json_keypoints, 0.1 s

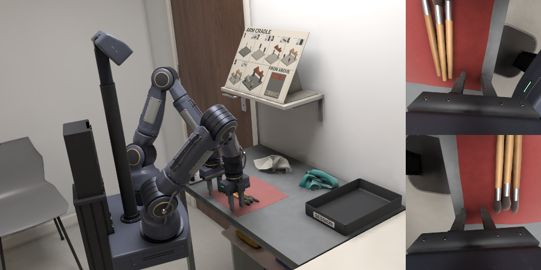R 373 -79 20, 0 0 -100, 97 26 0, 33. L 335 72 22, 0 -1 -100, -96 -26 0, 34. Base. Camera -104 -1548 913, 23 91 -35, 95 -28 -11
{"right": {"points": [373.1, -79.7, 140.0, 347.3, -86.3, 20.0, 398.9, -72.4, 20.0]}, "left": {"points": [334.6, 72.4, 142.5, 308.6, 64.5, 22.5, 360.9, 78.8, 22.5]}, "base": [0.0, 0.0, 0.000]}

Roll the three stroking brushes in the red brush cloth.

{"right": {"points": [373.0, -80.3, 133.4, 347.4, -87.0, 13.3, 399.0, -73.2, 13.5]}, "left": {"points": [336.7, 72.0, 135.4, 310.8, 64.1, 15.4, 363.2, 78.3, 15.4]}}
